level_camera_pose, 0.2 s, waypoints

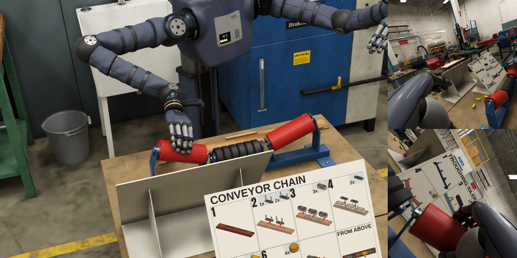R -104 943 1375, -11 77 -62, 41 -53 -74, 56, tips 15 12 125, 21 83 125, 4 84 126, -13 84 122, -28 89 109. L 522 743 1605, -56 78 -29, 28 50 82, 96, tips 15 12 123, 21 -106 124, 4 -106 125, -13 -107 122, -28 -104 102. Camera 1079, -4 53 85, 100 7 0
R474736594489577438541447426056t500500500i500500500m500500500r500500500l500500500 L631686651444578471528550582096t500500500i500500500m500500500r500500500l500500500

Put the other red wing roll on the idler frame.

R474735594489577438542447426041t500546485i499475496m500486497r501494500 L631686652444578471528550582096
